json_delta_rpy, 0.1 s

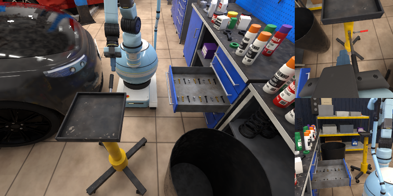R 706 -61 474, 71 3 -70, 7 -100 4, 0. Camera 1355 141 967, -65 0 -76, -1 100 1

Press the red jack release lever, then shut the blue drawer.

{"arm": {"position": {"x": -4.1, "y": 19.2, "z": -1.5}, "rotation": {"roll": 0.6, "pitch": 0.2, "yaw": 1.6}}}
